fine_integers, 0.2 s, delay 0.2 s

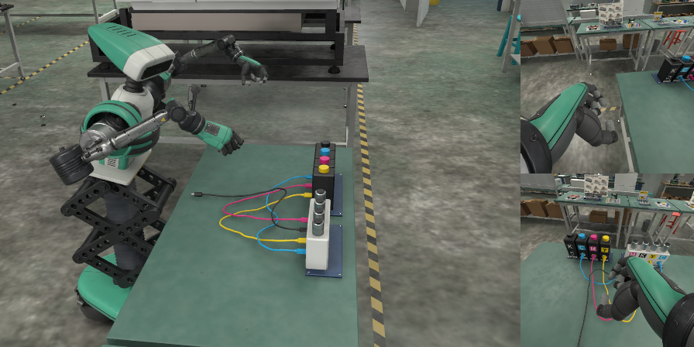R 491 -293 1046, 11 53 -84, 98 -21 0, 19, tips 17 23 106, 17 71 107, 6 44 74, -10 41 66, -22 39 60. L 493 295 1043, 12 -54 -84, -98 -21 0, 18, tips 17 -24 107, 17 -70 108, 6 -43 74, -10 -40 66, -21 -39 60. Base. Camera 799 -1745 1754, -13 87 -48, 99 13 -3
49086,-29256,104608,-21110,-17043,-6211,1883,1676,2345,10649,1691,7058,10735,577,4397,7429,-980,4051,6604,-2160,3885,5996,49335,29460,104313,21042,-17048,6325,1828,1720,-2360,10661,1679,-7049,10770,599,-4327,7423,-965,-3996,6618,-2108,-3891,5980,0,0,0

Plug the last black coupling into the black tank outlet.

49154,-29375,104536,-21104,-17030,-6212,1887,1750,2358,10597,1716,7072,10747,574,4401,7442,-981,4052,6608,-2143,3887,6007,49412,29349,104318,21050,-17053,6312,1862,1676,-2276,10661,1641,-7077,10739,600,-4326,7369,-969,-3996,6589,-2085,-3885,5985,-216,7763,4
